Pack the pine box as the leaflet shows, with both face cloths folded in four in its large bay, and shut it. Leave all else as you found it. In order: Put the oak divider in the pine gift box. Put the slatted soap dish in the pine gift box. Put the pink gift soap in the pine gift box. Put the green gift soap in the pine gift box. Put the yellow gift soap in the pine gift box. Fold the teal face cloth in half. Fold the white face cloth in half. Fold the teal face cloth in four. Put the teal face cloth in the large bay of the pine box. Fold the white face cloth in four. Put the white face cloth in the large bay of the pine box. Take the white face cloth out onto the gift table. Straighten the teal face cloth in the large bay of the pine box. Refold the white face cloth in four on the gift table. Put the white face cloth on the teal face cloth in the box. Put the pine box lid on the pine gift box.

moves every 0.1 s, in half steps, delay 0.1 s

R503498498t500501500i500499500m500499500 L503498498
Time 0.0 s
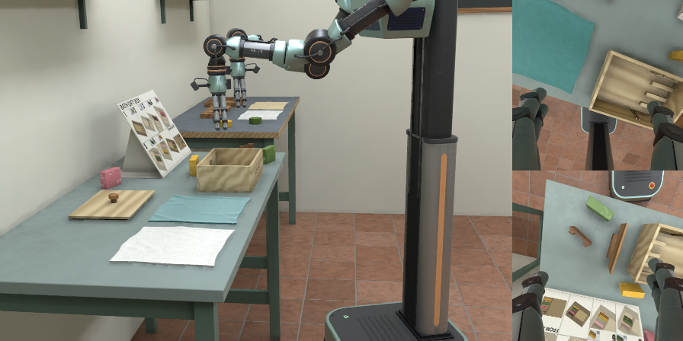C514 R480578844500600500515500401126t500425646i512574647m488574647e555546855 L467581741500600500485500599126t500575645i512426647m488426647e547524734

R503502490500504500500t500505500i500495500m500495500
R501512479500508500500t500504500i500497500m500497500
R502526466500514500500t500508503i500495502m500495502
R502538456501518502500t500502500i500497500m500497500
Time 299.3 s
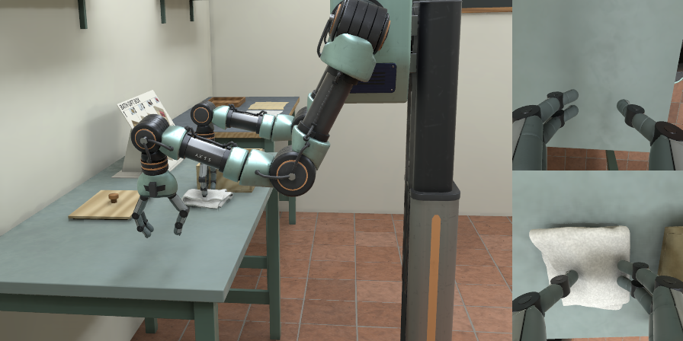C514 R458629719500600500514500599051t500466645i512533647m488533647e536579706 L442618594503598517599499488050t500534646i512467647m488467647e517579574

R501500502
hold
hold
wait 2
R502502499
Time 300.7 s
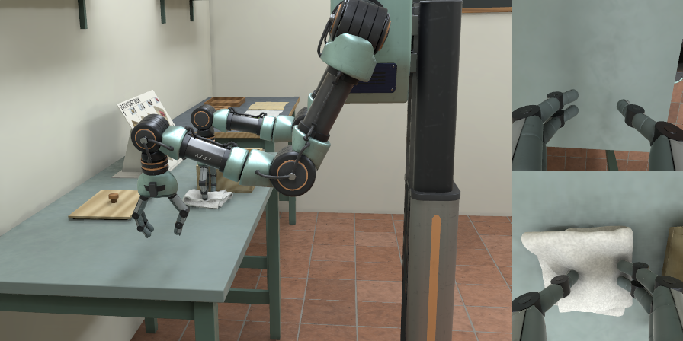C514 R458632719500600500514500599050t500466645i512533647m488533647e536579706 L442618594503598517599499488050t500534646i512467647m488467647e517579574

hold
R503506500
Rm500501500
Rt500499501
hold
Rm500501500
hold
Rt500503500i500498500m500498500
R502506499t500511498i500492499m500492499
Rt500518495i500487497m500487497
R503506500t500518495i500486497m500486497
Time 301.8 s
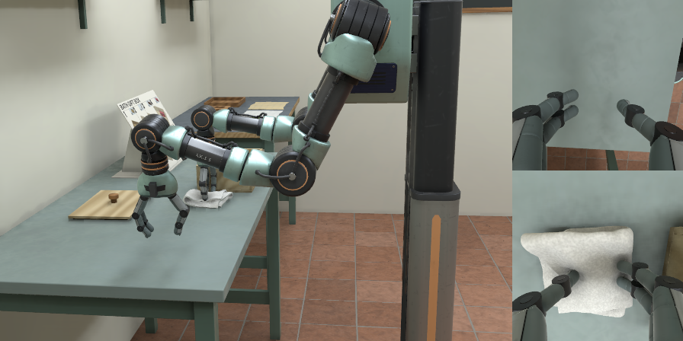C514 R458632719500600500514500599046t500469645i512532646m488532646e536579706 L442618594503598517599499488050t500534646i512467647m488467647e517579574

R504506499t500515495i500486497m500487497
Rt500507499i500492500m500492500
R503506498500500500500t500502501i500496501m500496501
Rt500500501i500498501m500498501
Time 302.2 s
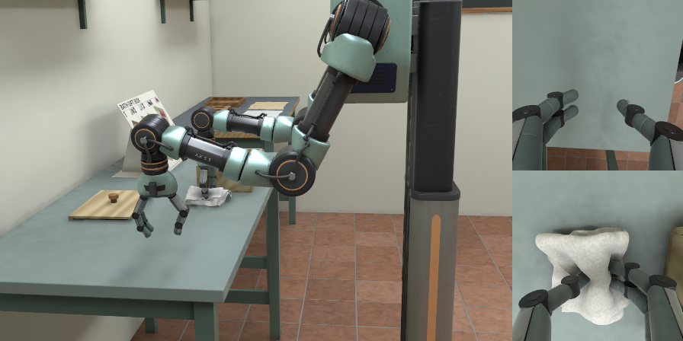C514 R458632719500600500514500599022t500482642i512521644m488521644e536579706 L442618594503598517599499488050t500534646i512467647m488467647e517579574

Rt500500501i500499501m500499501
Rt500499501
Ri500499501m500499501
Rt500497501i500501501m500501501
Rt500499501
Rt500503500i500498500m500498500
Rt500506498i500496499m500496499
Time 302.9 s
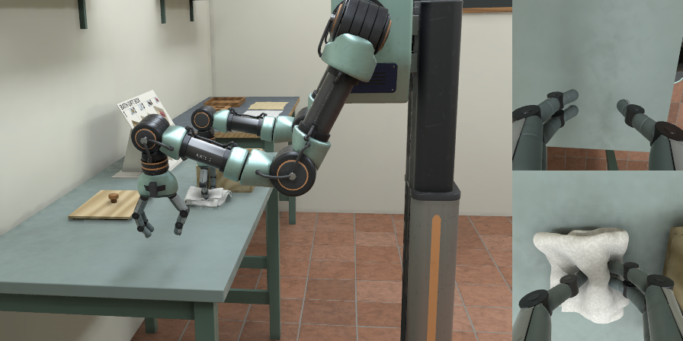C514 R458632719500600501514499599025t500479645i512521646m488521646e536579705 L442618594503598517599499488050t500534646i512467647m488467647e517579574

Rt500505499
Rt500510497i500492498m500492498
Rt500517494i500487496m500487496
Rt500518493i500485496m500486496
Rt500517493m500486496
Rt500516493i500486496m500486496
